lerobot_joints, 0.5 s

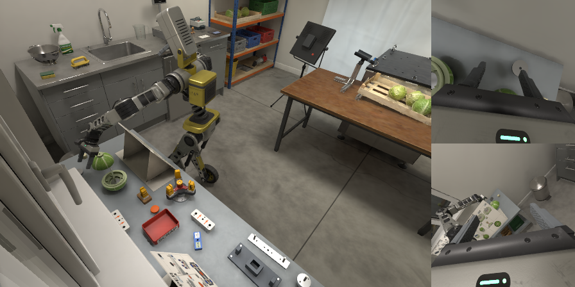R joints 80 36 -21 140 -84 88 67, 284 -49 485, 38 78 -50, 67 -60 -43, 110. L joints 39 102 -76 96 -128 53 103, 272 680 100, 7 57 -82, 99 -14 -1, 72. Torso joints 393. Base. Camera -758 1135 1041, 35 -68 -65, -87 -49 4
{"right_j1.pos": 79.9, "right_j2.pos": 36.5, "right_j3.pos": -21.3, "right_j4.pos": 139.6, "right_j5.pos": -83.6, "right_j6.pos": 88.4, "right_j7.pos": 67.0, "right_grip.pos": 100, "left_j1.pos": 38.5, "left_j2.pos": 101.7, "left_j3.pos": -75.5, "left_j4.pos": 96.5, "left_j5.pos": -127.6, "left_j6.pos": 53.3, "left_j7.pos": 103.2, "left_grip.pos": 66, "t1.pos": 392.5, "forward.pos": 0.0, "left.pos": 0.0, "turn_left.pos": 0.0}

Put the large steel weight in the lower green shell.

{"right_j1.pos": 79.9, "right_j2.pos": 36.4, "right_j3.pos": -21.3, "right_j4.pos": 139.6, "right_j5.pos": -83.6, "right_j6.pos": 88.4, "right_j7.pos": 67.0, "right_grip.pos": 100, "left_j1.pos": 37.3, "left_j2.pos": 95.1, "left_j3.pos": -74.1, "left_j4.pos": 83.9, "left_j5.pos": -124.7, "left_j6.pos": 38.1, "left_j7.pos": 79.9, "left_grip.pos": 66, "t1.pos": 392.5, "forward.pos": -0.2, "left.pos": 0.2, "turn_left.pos": 0.0}
